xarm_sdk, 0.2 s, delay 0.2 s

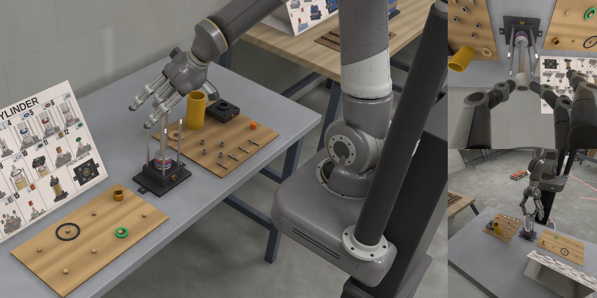R 584 31 267, 48 5 -88, -2 100 5, 26, tips 0 -26 176, 30 95 176, 0 24 178, -30 95 177. Base. Camera -253 967 1101, 44 -65 -62, -78 -62 10
arm.set_servo_cartesian([584.2, 30.6, 267.3, 177.1, 28.4, 180.0])
arm.set_gripper_position(147)
arm.move_thumb(0.0, -25.5, 175.6)
arm.move_index(30.3, 94.7, 176.2)
arm.move_middle(0.0, 24.1, 177.6)
arm.move_ring(-30.3, 94.6, 176.6)
base.move(0.0, 0.0, 0.0)

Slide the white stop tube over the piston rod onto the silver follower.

arm.set_servo_cartesian([584.0, 30.6, 241.3, 177.1, 28.4, 180.0])
arm.set_gripper_position(66)
arm.move_thumb(0.0, -16.7, 172.8)
arm.move_index(30.3, 94.4, 176.3)
arm.move_middle(0.0, 9.4, 172.6)
arm.move_ring(-30.3, 94.5, 176.6)
